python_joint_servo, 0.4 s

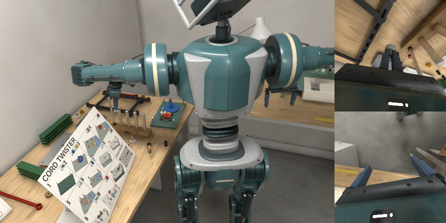R joints 67 88 -94 135 -110 72 -130, 273 -332 149, 0 0 -100, 0 100 0, 110. L joints 68 68 -91 86 73 -71 113, 443 472 99, 0 17 -98, -100 0 0, 9. Torso joints 485. Base. Camera -817 171 869, 84 2 -55, -3 -100 -7
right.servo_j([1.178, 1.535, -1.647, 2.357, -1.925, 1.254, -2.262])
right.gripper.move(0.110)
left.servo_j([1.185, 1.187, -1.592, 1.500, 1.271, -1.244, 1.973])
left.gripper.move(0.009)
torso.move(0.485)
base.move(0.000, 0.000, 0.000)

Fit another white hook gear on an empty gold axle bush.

right.servo_j([1.180, 1.537, -1.645, 2.359, -1.922, 1.258, -2.262])
left.servo_j([1.242, 1.169, -1.624, 1.721, 1.231, -1.331, 2.154])
left.gripper.move(0.007)
torso.move(0.484)
